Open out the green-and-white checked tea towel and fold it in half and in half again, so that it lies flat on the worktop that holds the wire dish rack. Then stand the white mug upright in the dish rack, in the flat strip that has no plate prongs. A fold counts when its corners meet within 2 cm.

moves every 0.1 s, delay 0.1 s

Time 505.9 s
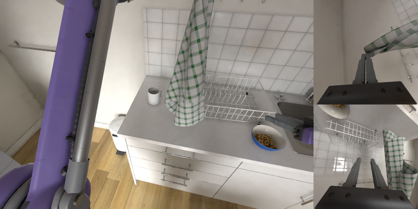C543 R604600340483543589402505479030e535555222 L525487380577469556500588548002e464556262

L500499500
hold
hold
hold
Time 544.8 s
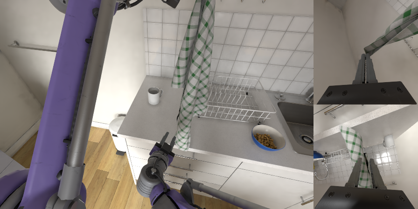C543 R516641347538531587414477546024e545555237 L527489376583469547488572568002e463556260

R499500511502501483500
R500500511502501484500
R502500512502500486500
R505501513501500492500
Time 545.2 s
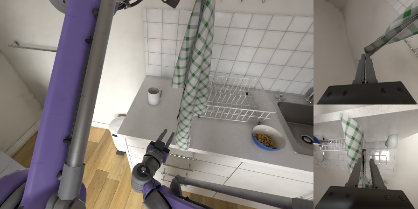C543 R515641351546518587412498547024e535558248 L527489376583469547488572568002e464556260

R507502514500500497500 L500500500
R507503514
R506503513
R505502510
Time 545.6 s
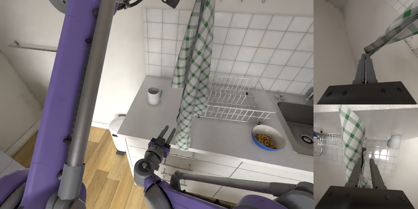C543 R518642358547513587412504547024e533560253 L527489376583469547488572568002e463556260

R504501507
hold
R501500501
hold
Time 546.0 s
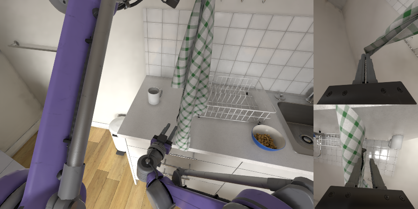C543 R520642361547513587412504547024e533560254 L527489376583469547488572568002e463556260

hold
R501501502
R503502505
R504503507
R505503507
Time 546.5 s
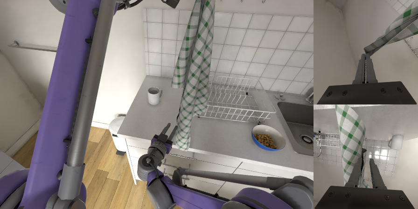C543 R520643362547513588412504546024e533561255 L527489376583469547488572568002e463556260

R505503506
R504502505
R504501504
R504501504
